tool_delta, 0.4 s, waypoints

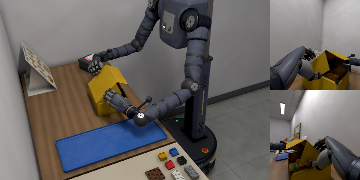R -241 806 1534, 39 42 -82, -43 -71 -56, 49, tips 15 15 124, 21 79 125, 4 79 125, -12 79 122, -28 80 109. L -147 809 1287, -39 28 88, 66 75 5, 59, tips 15 -9 124, 21 -84 125, 4 -84 125, -12 -84 122, -28 -86 109. Base. Camera 1733, -3 52 85, 100 5 0

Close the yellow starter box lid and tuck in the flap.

R501499500503500499499t500500501i500499500m500500500r500500500l500500500 L547489491477467495499t501499500i500500500m500500500r500500500l500500500 B500500500
